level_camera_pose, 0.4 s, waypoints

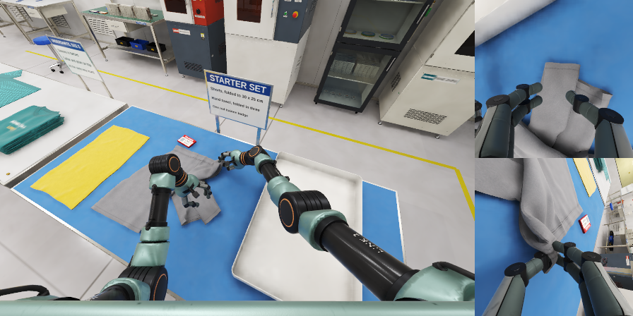R -73 687 549, -68 62 39, -27 -71 65, 0, tips 0 -6 146, 12 5 147, -12 5 148. L -145 662 333, 34 94 -1, -70 24 -67, 35, tips 0 27 145, 12 -26 146, -12 -25 147. Base. Head 0 50. Camera 756, 0 77 64, 100 0 0
R482672387432562539473429565000t500500500i500500500m500500500 L464665333534594499430524433035t500500500i500500500m500500500 B500500500 E500500

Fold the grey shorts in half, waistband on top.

Rt500525486i500482491m500480490 L468674327532594486425516435035t500501500i500499500m500499501
